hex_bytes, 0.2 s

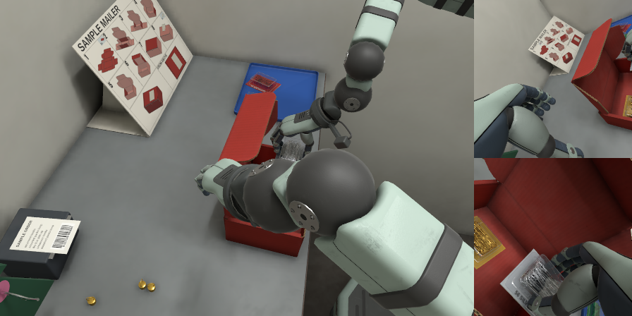R 133 623 597, 0 100 0, -97 0 25, 45, tips 13 8 104, 18 66 105, 3 66 106, -10 66 102. L 6 452 334, 8 98 18, 65 9 -75, 70, tips 12 2 105, 18 -80 105, 3 -81 105, -11 -81 102. Base. Camera 1504, 1 73 68, 100 -2 0

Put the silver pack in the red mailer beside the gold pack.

8F78D58478008008009F3800800800800800800800800800800800800800800800800800800217800800800800800800800800800800800800800800800
